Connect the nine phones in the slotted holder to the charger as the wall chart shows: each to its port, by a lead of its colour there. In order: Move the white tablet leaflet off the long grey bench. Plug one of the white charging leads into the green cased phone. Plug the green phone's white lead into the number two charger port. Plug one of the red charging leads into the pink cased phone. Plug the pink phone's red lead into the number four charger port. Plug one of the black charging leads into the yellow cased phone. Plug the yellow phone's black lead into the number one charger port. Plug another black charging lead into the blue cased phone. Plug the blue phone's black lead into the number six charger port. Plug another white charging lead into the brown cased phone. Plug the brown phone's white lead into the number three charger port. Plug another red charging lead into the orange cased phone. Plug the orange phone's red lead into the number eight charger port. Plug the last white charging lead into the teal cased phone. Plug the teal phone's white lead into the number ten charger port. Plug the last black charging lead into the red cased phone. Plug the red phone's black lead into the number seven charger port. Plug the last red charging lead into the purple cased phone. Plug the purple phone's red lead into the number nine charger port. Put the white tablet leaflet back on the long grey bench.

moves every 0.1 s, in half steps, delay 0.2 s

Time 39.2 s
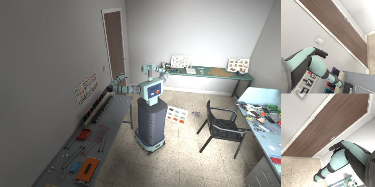C533 R514744792481594528447466577060t512489603i513587604m505537563e605739770 L416744723481594528554534423080t513510603i518411604m503411605e403723628

B498523539
B496531551
B495537561
B494540567
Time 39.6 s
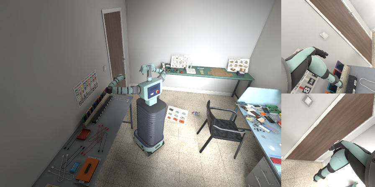C533 R492745784478594526438466571060t512489603i513587604m505537563e583738771 L402745704477594525562534429080t513510603i518411604m503411605e400723605

B494541570
B494541569
B494539565
B495534557
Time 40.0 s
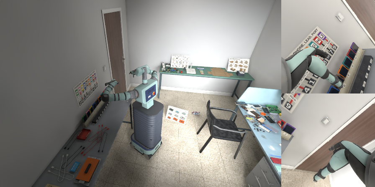C533 R453745758473594521425466556060t512489603i513587604m505537563e546738766 L382745661473594520575534444080t513510603i518411604m503411605e401723566

B496528547
B498520534
B499511519
hold
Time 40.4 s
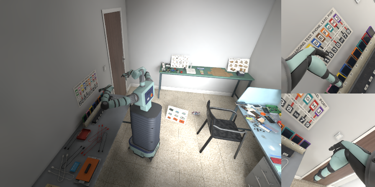C533 R431744736471594517418466545060t512489603i513587604m505537563e524738759 L374745631470594517583534455080t513510603i518411604m503411605e405723542

hold
hold
hold
hold
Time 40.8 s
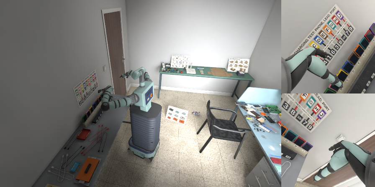C533 R429745735470594516417466544060t512489603i513587604m505537563e519738757 L374744629470594515583534456080t513510603i518411604m503411605e407723536

hold
hold
hold
hold
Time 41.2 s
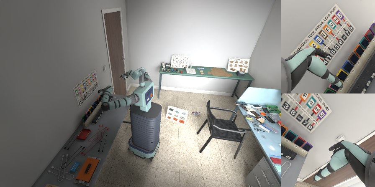C533 R428745734470594516417466544060t512489603i513587604m505537563e519738757 L373745627470594516583534457080t513510603i518411604m503411605e407723536

hold
R491514495497510498500t500505501i500495501
R477534490494522498500t500509500i500490496
R462556487491536495500t500511496i500488491
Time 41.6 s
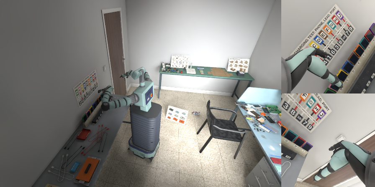C533 R428746734471594516418467547058t512491604i513586605m505537563e517739756 L374744628470594516583534457080t513510603i518411604m503411605e407723536

R448578485488548493500t500513489i500491488
R441590481486556492500t500511487i500491489
R439596480483558492500t501510490i501490494
R444598481483560492500t501511495i501490497
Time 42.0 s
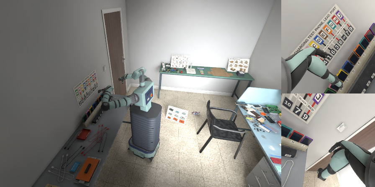C533 R417763731482597515438477575034t513507595i513570594m505537563e498746751 L373745628470594516583534457080t513510603i518411604m503411605e407723537

R451600481485560493500t501510499i501490500
R460608483488552493500t501511500i501495500
R468614485489542494500t501508500i501495500
R479618488490536497500i501496500
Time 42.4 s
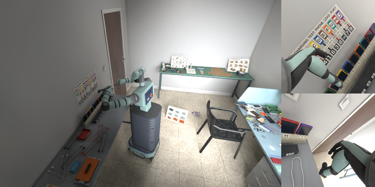C533 R405786728493599509474490596016t514519591i514558592m505537563e480754737 L373745628470594516583534457080t513510603i518411604m503411605e407723536

R487620490491532498500t500500499i500498500
R492614491492530497500t500501498i501492497m500500498
R495602493492526497500t500499500i500499500m500500499
R499578494494518501500t500502499i500497499
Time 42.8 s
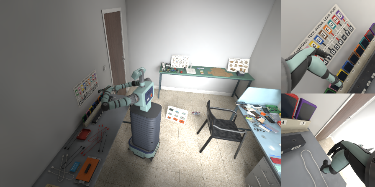C533 R401813725499600503500497600009t514524590i515554591m505537562e473764724 L373745628470594516583534457080t513510603i518411604m503411605e407723536

R501550496496512502500t501509497i501493497m500500498
R503524500497506500500t500501501i500502501m500500501
hold
R503498500i499505502
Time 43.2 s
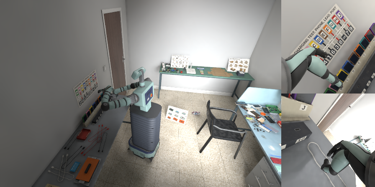C533 R401825724500600500510500599001t515529588i516549589m505537561e470768718 L373745627470594516583534457080t513510603i518411604m503411605e407723536

hold
R500500500
R492514501500504500500
R480530502500508500500
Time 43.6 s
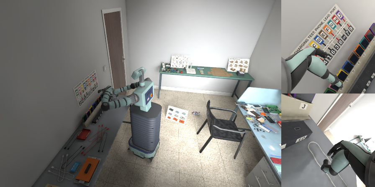C533 R400826724500600500510500600007t514525591i515554591m505537562e470768717 L373745628470594516583534457080t513510603i518411604m503411605e407723536

R480534502500508500500
R486528502
R494526501500502503500
R500522500
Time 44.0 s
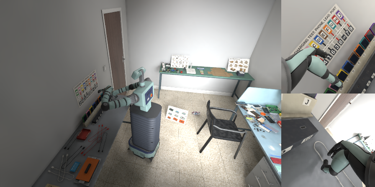C533 R396834725501600500515500599007t514525591i515554591m505537562e464766707 L373745628470594516583534457080t513510603i518411604m503411605e407723536

R503510502
R504500501
hold
hold
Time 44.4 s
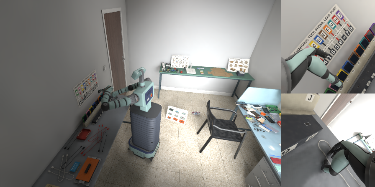C533 R395837725499600500515500599007t514525591i515553591m505537562e463767704 L373745627470594516583534457080t513510603i518411604m503411605e407723536

R504500501t500506500i500496501
R504502501
R504504501i500496501
R504506498i500495500
hold
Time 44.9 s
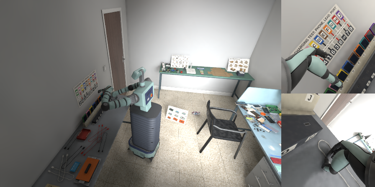C533 R395837725499600500515500599001t514530590i515550591m505537562e462766703 L374744627470594516583534457080t513510603i518411604m503411605e407723536

Rt500502500i500496501
R504506498t500502500i500496501
Rt500503500
R505508497i500496501
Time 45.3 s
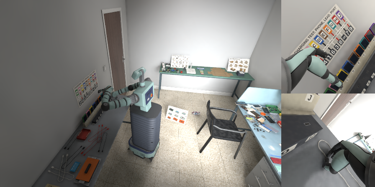C533 R395837725499600501515500599000t514532590i516547591m505537562e462766703 L374745627470594516583534457080t513510603i518411604m503411605e407723537

Rt500503501
R504506495t500503500
Rt500504500i500496500
Rt501504500
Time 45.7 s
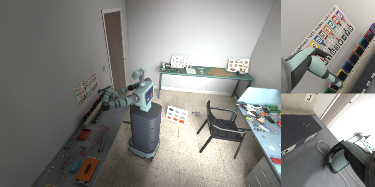C533 R395837725499600501515499599000t514534591i516546591m505537562e462766703 L374745627470594516583534457080t513510603i518411604m503411605e407723537

Rt501500500i500499500
R505508497t501502498i500497499m500500499
Rt501504498i501496498m500500497
Rt501504498
R503494500m500500497
R504490498m500500497
R504482498498498499500
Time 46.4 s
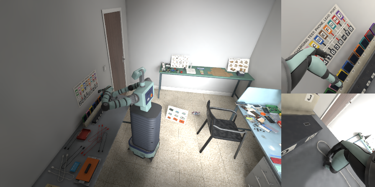C533 R395837725499600500515500599000t514534590i516546591m505537559e462766703 L373745627470594516583534457080t513510603i518411604m503411605e407723536

R506472499499496502500m500500497
R504456501499492504500
R503436502497486508500m500500498
R509418505496480512500
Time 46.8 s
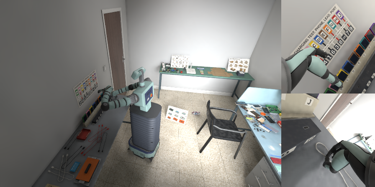C533 R395831725498600500512501599000t514534590i516546591m505537556e465767710 L373745627470594516583534457080t513510603i518411604m503411605e407723536

R518408507495474516500e550486588
R527408508494466521500
R533418506493458522500m500501499
R539422505491454524500
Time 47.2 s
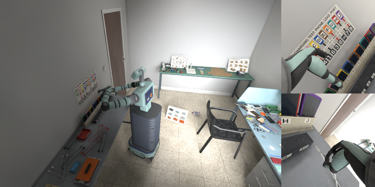C533 R398812726486599495491504600000t514534590i516546591m505537555e477765729 L373745628470594516583534456080t513510603i518411604m503411605e407723536

R543424506490454525500
R546424506492454527500
R546424506492452527500
R552424505490452525500
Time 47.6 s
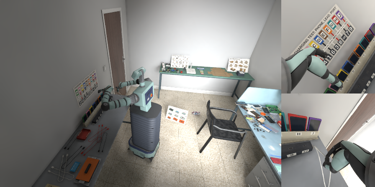C533 R406796727471594482457504590000t514534590i516545591m505538554e497760745 L373745628470594516583534456080t513510603i518411604m503411605e407723536

R558422508490452528500
R564422510490452528500
R568422508490452528500
R560424504491458524500e597426513
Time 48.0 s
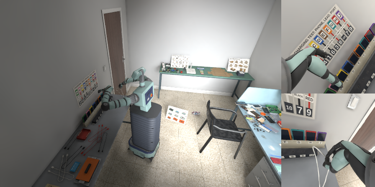C533 R419779727462586465428497569000t514534590i516545591m505538554e521751755 L373745628470594516583534456080t513510603i518411604m503411605e407723536

R546428503494464521500
R527430504495476516500
R513428503
R504422498
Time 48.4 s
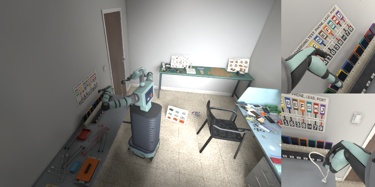C533 R429764728461578452414487548000t514534590i516545591m505538554e538736756 L374744628470594516583534456080t513510603i518411604m503411605e407723536

R496416492
R488402480
R481386469
R473376460500498500500
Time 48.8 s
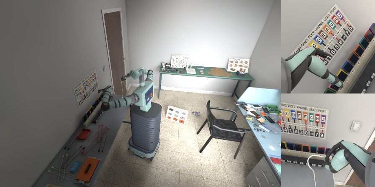C533 R428745726461578451413487548000t514534590i516545591m505538554e536727756 L373745628470594516583534457080t513510603i518411604m503411605e407723536

R464372449
R455376434
R447384422499500502500
R438404410
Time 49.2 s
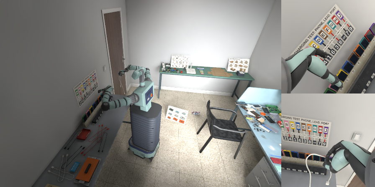C533 R420719715462578450413487547000t514534590i516545591m505538554e518719756 L374745628470594515583534457080t513510603i518411604m503411605e407723537

R431430397
R423456388
R418482381
R417494380
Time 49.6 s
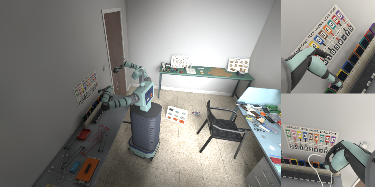C533 R404703694462578450413488547000t514534590i516545591m505538554e491708746 L373745628470594516583534457080t513510603i518411604m503411605e407723536

R420498385
R428500394
R437498409
R447498422
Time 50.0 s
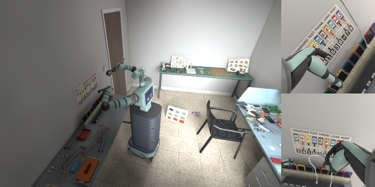C533 R385702668462578450413488547000t514534590i516545591m505538554e470704728 L373745628470594516583534457080t513510603i518411604m503411605e407723536

R455498434
R463500447
R471500459
R478498473
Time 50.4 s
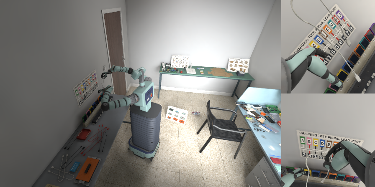C533 R374702653462578450413487547000t514534590i516545591m505538554e461702712 L373745627470594516583534457080t513510603i518411604m503411605e407723536

R487498482
R495498491
hold
R503496502
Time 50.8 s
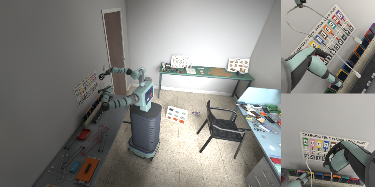C533 R370703648461578450413487547000t514534590i516545591m505538554e458702706 L373745627470594516583534457080t513510603i518411604m503411605e407723537

hold
hold
hold
hold
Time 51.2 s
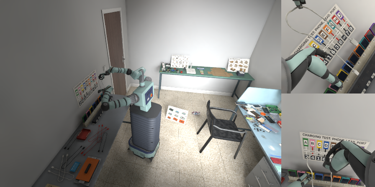C533 R370702648461577450413487547000t514534590i516545591m505538554e458702706 L373745628470594516583534457080t513510603i518411604m503411605e407723536

R505498504
hold
R506496502
hold
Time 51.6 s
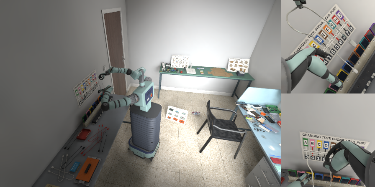C533 R370703648461577450413487547000t514534590i516545591m505538554e458702706 L373745627470594516583534457080t513510603i518411604m503411605e407723536

hold
hold
hold
Le502484497
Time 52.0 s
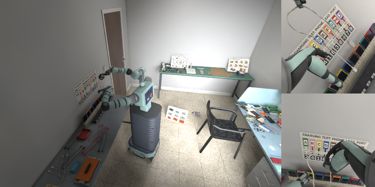C533 R370703648461577450413487547000t514534590i516545591m505538554e458702706 L373745628470594516583534457080t513510603i518411604m503411605e407723536

Re497506498 Le508458496
Le512446497
R504496501500500500500 Le514444498
Le512454504
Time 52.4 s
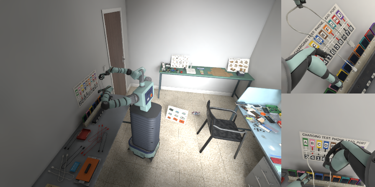C533 R370702648461577450413486547000t514534590i516545591m505538554e458702706 L373744628469594516583534457080t513510603i518411604m503411605e409715536

Le512456504
Le512458504
Le512460504
Le511462509
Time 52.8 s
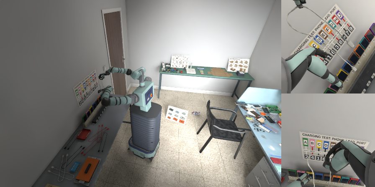C533 R370703648461577450413487547000t514534590i516545591m505538554e458703706 L373745628470594516583534457080t513510603i518411604m503411605e412705536

Le513460510
Le510468510
hold
hold
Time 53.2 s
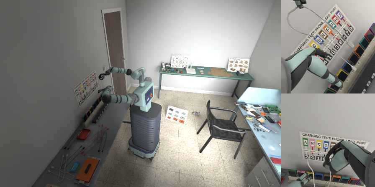C533 R370703648461577450413487547000t514534590i516545591m505538554e458703706 L373745628470594516583534457080t513510603i518411604m503411605e415697537

hold
L509506507492498501500t500497501i500503501m500504500
L519518518480496502500t500491501i500509501m500509500
L529532531469496504500t500488501i500511501m500512500
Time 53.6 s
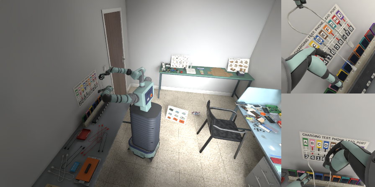C533 R370703648461578450413487547000t514534590i516545591m505538554e458703706 L374746628469594513584533456080t513510603i518412604m503411605e414696539

L537540540458494505500t500488500i500512500m500512500
L542536544452492505500t500489500i500510500m500512500
L542528544449492506500t500489500i500511500m500512500e487458645
L540520542447492506500t500487500i500511500m500512500
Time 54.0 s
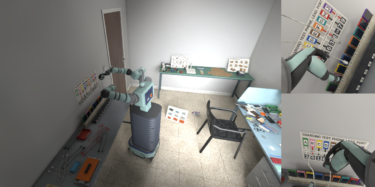C533 R370703648461578450413487547000t514534590i516545591m505538554e458703706 L381754635466593484585523452056t513495605i518427606m503426605e407690561

L538512543447492506500t500489500i500511500m500507500
L530510539448492507500t500492499i500504499m500502499
L519512538448492507500t500501500i500502500m500502500
L499518537450492511500t500501500i500501500m500501500
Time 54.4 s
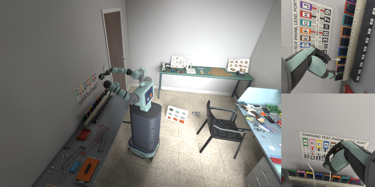C533 R370703648461577450413487547000t514534590i516545591m505538554e458702706 L388758642464577447587507451031t513482605i518439605m503437605e411683593

L477524535452496515500t501489497i500509498m500504499
L455526528457500519500t500498500i500502500m500502500
L439526518461502520500t500494499i500504499m500502500
L446522510470502515500t499504501i500497501
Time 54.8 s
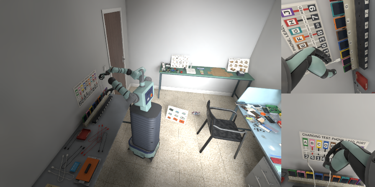C533 R370703649461577450413487547000t514534590i516545591m505538554e458702706 L383762649460548422589500454022t513477603i518444604m503440604e417691616

L462514506481502511500
L483506502492502507500
hold
Li500499500
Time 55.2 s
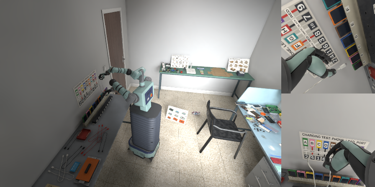C533 R370703648461577450413487547000t514534590i516545591m505538554e458702706 L374765651456531416589500454027t512480604i518441605m503440605e417700623

L501498498500500500500
L501498498
hold
L500498497500498500500
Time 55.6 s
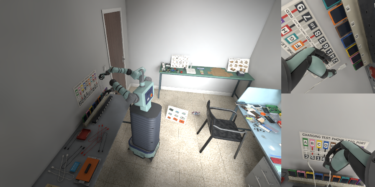C533 R370702648461577450413487547000t514534590i516545591m505538554e458702706 L374765651456531416589500454028t512481604i518440605m503441605e416700623

L495508491500488500500
L491520483500478500500e493536512
L486526476500474500500e491538508
L484526469500476500500e489536504
